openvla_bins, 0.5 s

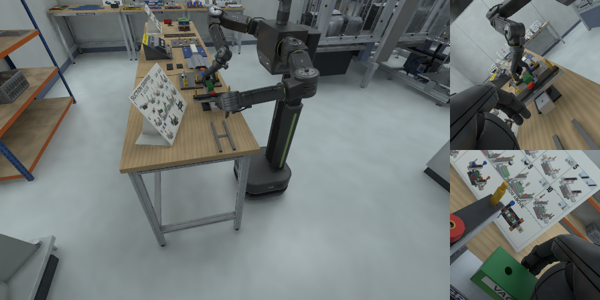R -97 -407 1315, -2 74 67, -97 14 -18, 30, tips 13 17 104, 20 60 105, 5 60 105, -9 36 47, -18 35 43. L 0 -184 980, -10 47 88, 22 87 -44, 52, tips 13 -7 105, 20 -71 106, 6 -72 105, -9 -34 55, -18 -33 50. Base. Camera 1595, 2 -74 -67

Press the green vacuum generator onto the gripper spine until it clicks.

128 132 131 128 128 128 48 128 128 128 128 128 128 128 128 128 128 128 128 128 128 128 128 128 128 128 128 128 165 128 128 128 128 128 128 128 128 128 128 128 128 128 128 128 128 128 128
